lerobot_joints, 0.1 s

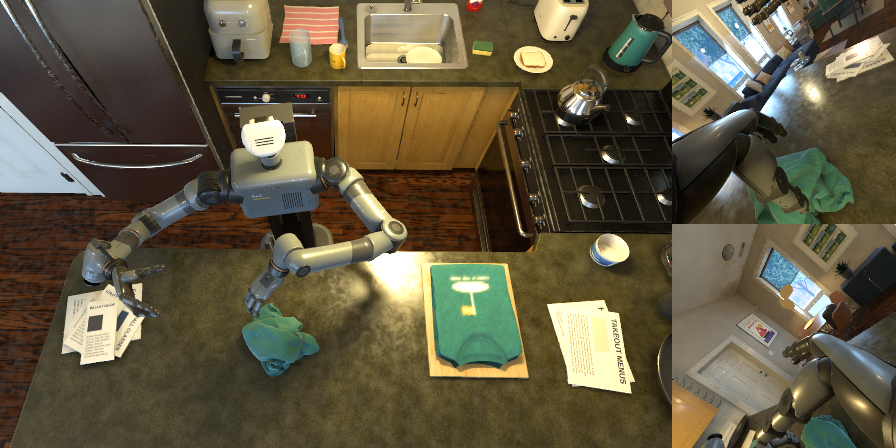R joints 4 62 35 102 -55 58 -131, 476 -330 422, 16 99 3, 99 -16 1, 96, tips 17 -13 122, 29 106 123, 6 107 125, -18 107 121. L joints 76 47 -45 108 -104 72 -156, 470 -78 215, 10 -10 -99, -62 77 -14, 88, tips 17 6 123, 28 -99 125, 6 -99 124, -17 -99 121. Torso joints 631. Base. Camera 882 113 1459, -45 5 -89, 14 99 -1
{"right_j1.pos": 4.0, "right_j2.pos": 62.3, "right_j3.pos": 35.2, "right_j4.pos": 102.0, "right_j5.pos": -54.6, "right_j6.pos": 58.3, "right_j7.pos": -131.2, "right_grip.pos": 100, "right_thumb_x.pos": 16.9, "right_thumb_y.pos": -12.6, "right_thumb_z.pos": 122.0, "right_index_x.pos": 29.1, "right_index_y.pos": 106.0, "right_index_z.pos": 123.5, "right_middle_x.pos": 5.6, "right_middle_y.pos": 106.9, "right_middle_z.pos": 124.6, "right_ring_x.pos": -18.0, "right_ring_y.pos": 106.8, "right_ring_z.pos": 121.1, "left_j1.pos": 75.8, "left_j2.pos": 46.9, "left_j3.pos": -44.7, "left_j4.pos": 108.2, "left_j5.pos": -104.4, "left_j6.pos": 71.8, "left_j7.pos": -156.5, "left_grip.pos": 92, "left_thumb_x.pos": 16.7, "left_thumb_y.pos": 6.0, "left_thumb_z.pos": 123.2, "left_index_x.pos": 28.3, "left_index_y.pos": -98.6, "left_index_z.pos": 125.0, "left_middle_x.pos": 5.6, "left_middle_y.pos": -99.1, "left_middle_z.pos": 124.4, "left_ring_x.pos": -17.3, "left_ring_y.pos": -99.2, "left_ring_z.pos": 120.7, "t1.pos": 630.8, "forward.pos": 0.0, "left.pos": 0.0, "turn_left.pos": 0.0}

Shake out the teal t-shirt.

{"right_j1.pos": 4.0, "right_j2.pos": 62.3, "right_j3.pos": 35.2, "right_j4.pos": 102.0, "right_j5.pos": -54.6, "right_j6.pos": 58.2, "right_j7.pos": -131.2, "right_grip.pos": 100, "right_thumb_x.pos": 16.8, "right_thumb_y.pos": -12.6, "right_thumb_z.pos": 122.0, "right_index_x.pos": 29.1, "right_index_y.pos": 105.9, "right_index_z.pos": 123.5, "right_middle_x.pos": 5.6, "right_middle_y.pos": 106.9, "right_middle_z.pos": 124.6, "right_ring_x.pos": -18.0, "right_ring_y.pos": 106.8, "right_ring_z.pos": 121.1, "left_j1.pos": 74.4, "left_j2.pos": 44.5, "left_j3.pos": -48.6, "left_j4.pos": 107.3, "left_j5.pos": -105.1, "left_j6.pos": 71.5, "left_j7.pos": -158.2, "left_grip.pos": 92, "left_thumb_x.pos": 16.8, "left_thumb_y.pos": 6.0, "left_thumb_z.pos": 123.2, "left_index_x.pos": 28.5, "left_index_y.pos": -98.8, "left_index_z.pos": 124.9, "left_middle_x.pos": 5.6, "left_middle_y.pos": -99.2, "left_middle_z.pos": 124.3, "left_ring_x.pos": -17.3, "left_ring_y.pos": -99.3, "left_ring_z.pos": 120.6, "t1.pos": 630.7, "forward.pos": 0.0, "left.pos": 0.0, "turn_left.pos": 0.0}
